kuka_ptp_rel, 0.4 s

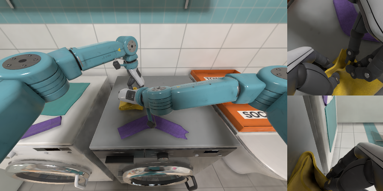R joints 110 21 -100 116 26 -52 30, 557 65 88, 74 4 -67, 13 97 20, 0, tips 15 37 126, 21 51 126, 5 50 125. L joints 115 6 -95 52 -73 87 132, 607 69 78, 2 48 -88, 5 88 48, 0, tips 20 -60 113, 22 -75 128, 4 -65 126. Torso joints 181. Base. Head 0 40. Camera 210 0 392, 76 0 -65, 0 -100 0

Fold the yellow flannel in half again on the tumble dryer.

R: PTP_REL {A1 4.62, A2 -7.48, A3 0.47, A4 -6.87, A5 11.22, A6 -1.89, A7 -4.47}
L: PTP_REL {A1 -1.34, A2 10.93, A3 4.87, A4 7.13, A5 4.06, A6 -3.64, A7 -1.68}
